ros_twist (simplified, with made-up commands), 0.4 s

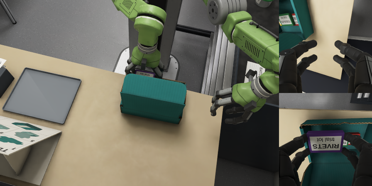R 442 82 109, 12 0 -99, -6 100 -1, 69, tips 18 -42 146, 18 43 147, -18 43 147, -18 -42 147. L 524 363 150, 14 -34 -93, 8 94 -33, 36, tips 19 26 146, 18 -26 147, -18 -27 147, -18 26 147. Base. Camera 886 173 841, -45 -11 -88, -27 96 2

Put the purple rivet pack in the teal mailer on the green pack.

right_twist: {linear: {x: 0.035, y: 0.101, z: -0.024}, angular: {x: 0.00, y: 0.00, z: 0.00}}
right_gripper: {position: 0.054}
right_thumb: {thumb_x: 0.000, thumb_y: 0.000, thumb_z: 0.000}
right_index: {index_x: 0.000, index_y: 0.000, index_z: 0.000}
right_middle: {middle_x: 0.000, middle_y: 0.000, middle_z: 0.000}
right_ring: {ring_x: 0.000, ring_y: 0.000, ring_z: 0.000}
left_twist: {linear: {x: 0.001, y: 0.001, z: -0.001}, angular: {x: 0.00, y: 0.00, z: 0.00}}
left_gripper: {position: 0.036}
left_thumb: {thumb_x: 0.000, thumb_y: 0.000, thumb_z: 0.000}
left_index: {index_x: 0.000, index_y: 0.000, index_z: 0.000}
left_middle: {middle_x: 0.000, middle_y: 0.000, middle_z: 0.000}
left_ring: {ring_x: 0.000, ring_y: 0.000, ring_z: 0.000}
cmd_vel: {linear: {x: 0.000, y: 0.000}, angular: {z: 0.000}}
